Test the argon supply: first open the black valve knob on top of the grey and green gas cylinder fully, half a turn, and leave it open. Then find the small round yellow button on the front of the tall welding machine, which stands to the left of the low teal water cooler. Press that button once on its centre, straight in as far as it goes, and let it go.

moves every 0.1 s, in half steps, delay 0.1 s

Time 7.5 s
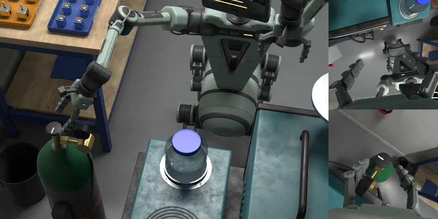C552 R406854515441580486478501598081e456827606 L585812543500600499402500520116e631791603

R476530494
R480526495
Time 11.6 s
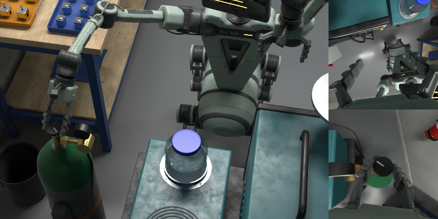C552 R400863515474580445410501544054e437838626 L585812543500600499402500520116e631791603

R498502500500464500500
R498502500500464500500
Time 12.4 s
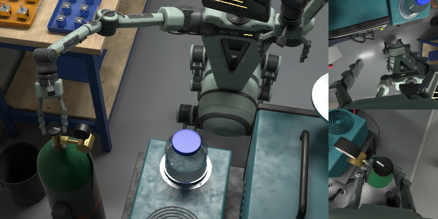C552 R399863516507580440400501491054e438842620 L585812543500600499402500520116e631791603

R500504500500476500500
R500504500500486500500
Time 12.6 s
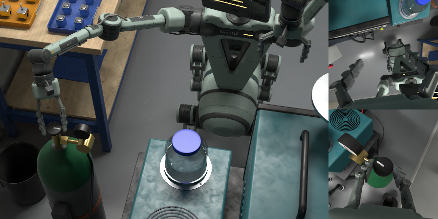C552 R399863516513579441402501480054e441842614 L585812543500600499402500520116e631791603

hold
hold
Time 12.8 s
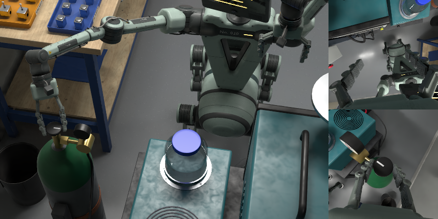C552 R399863516515579441403501476054e443842610 L585812543500600499402500520116e631791603

hold
R500504500502500500515
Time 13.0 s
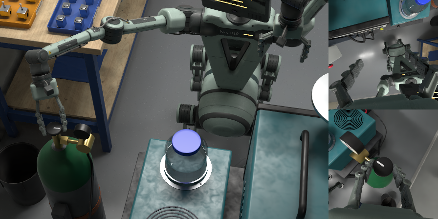C552 R399863516515579441403501476054e443842610 L585812543500600499402500520116e631791603

hold
hold
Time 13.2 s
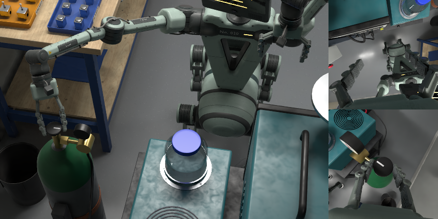C552 R399863516515579441403501476054e444842609 L585812543500600499402500520116e631791603

hold
hold
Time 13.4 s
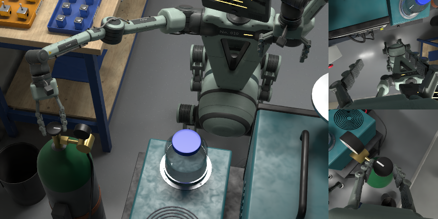C552 R399863516515580441403501476056e444842609 L585812543500600499402500520116e631791603

hold
hold
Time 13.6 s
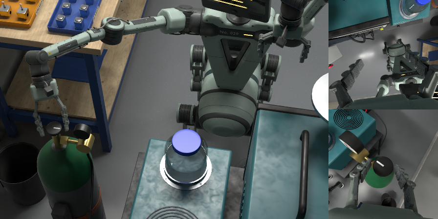C552 R399863516516580442403502476069e444842609 L585812543500600499402500520116e631791603

hold
hold
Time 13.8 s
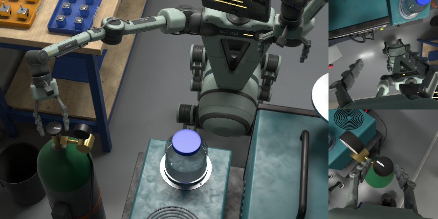C552 R399863516516580442403502476069e444842609 L585812543500600499402500520116e631791603

R500498500500510502500
R500498500500520502500
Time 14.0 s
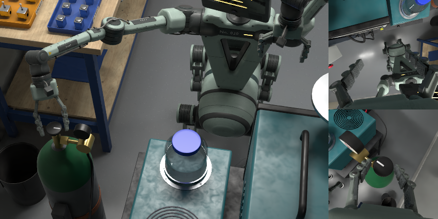C552 R399863515515580442403501477069e444842609 L585812543500600499402500520116e631791603

R500500502500526500500
R502500500500532498500
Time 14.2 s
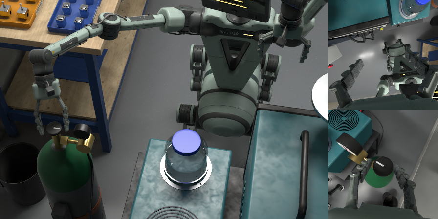C552 R399863516509580441401501486069e440842615 L585812543500600499402500520116e631791603

R502500500498534499500
R500500500498532500500
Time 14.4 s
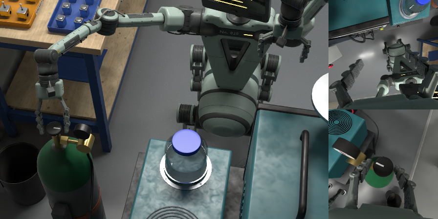C552 R399863515501580440400501499069e438841620 L585812543500600499402500520116e631791603

R500500500500532500500
R502500500500534500500
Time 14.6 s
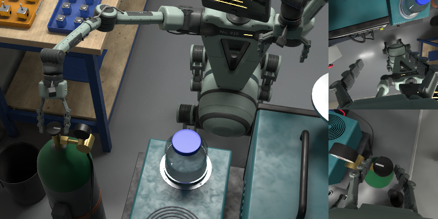C552 R399863515493580440401501512069e436841624 L585812543500600499402500520116e631791603

R502500500500534500500
R500498500500534500500
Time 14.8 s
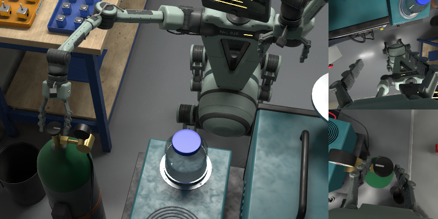C552 R399863515485580441403501525069e436839626 L585812543500600499402500520116e631791603

R501498498500534500500
R504500499500534498500
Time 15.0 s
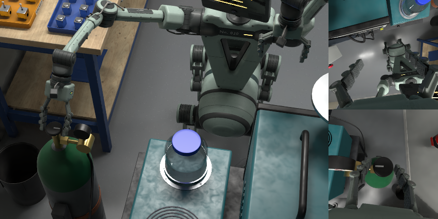C552 R400863515478580444407501538069e437838627 L585812543500600499402500520116e631791603

R502500500500534498500
R500500500502532500500
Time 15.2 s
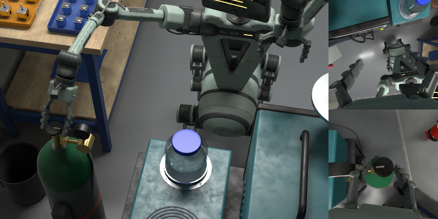C552 R400863515471580447413502550069e438836627 L585812543500600499402500520116e631791603

R500498500502532500500e514488480
R502498500500534500500
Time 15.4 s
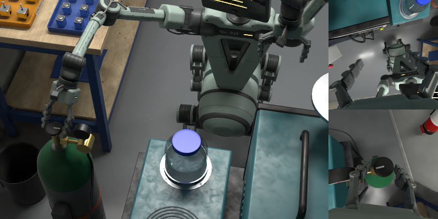C552 R400863514465580451420501560069e439834625 L585812543500600499402500520116e631791603

R500500500500534500500
R501500498500534502500
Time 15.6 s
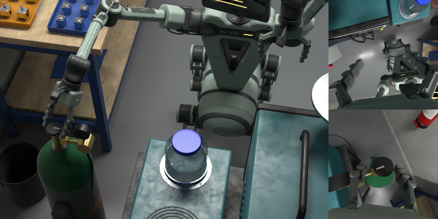C552 R400863514459580456429502570069e441832623 L585812543500600499402500520116e631791603

R501500498500534500500
R502502500500534500500
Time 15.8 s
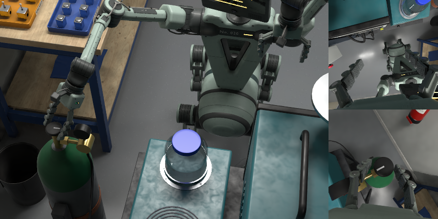C552 R400863514453580462439501579069e443830620 L585812543500600499402500520116e631791603

R500502500500534500500
R500502498500532500500
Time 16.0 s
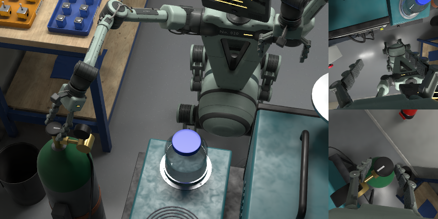C552 R400863514449580469450502587069e446829616 L585812543500600499402500520116e631791603

R500500498500532500500
R500500500500532500500
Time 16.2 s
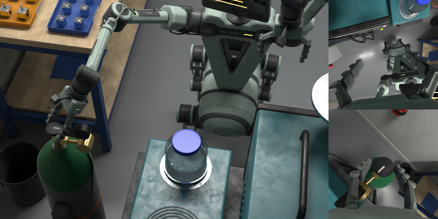C552 R400863514445580475461502592069e450828612 L585812543500600499402500520116e631791603

R501500498500530502500e528512456
R501500498502524501500
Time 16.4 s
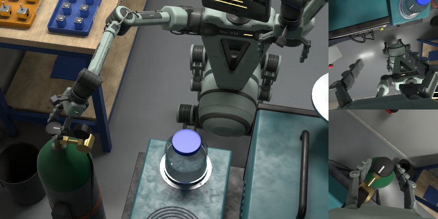C552 R400863513443580482473502596069e453828607 L585812543500600499402500520116e631791603

R500500500500512500500e506514476
hold
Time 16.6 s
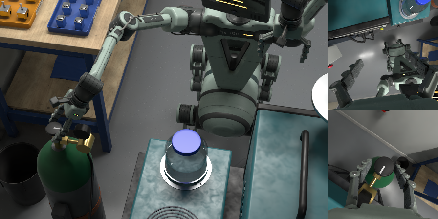C552 R400863513441580488481501598069e456830602 L585812543500600499402500520116e631791603

R499502502500500500500
hold
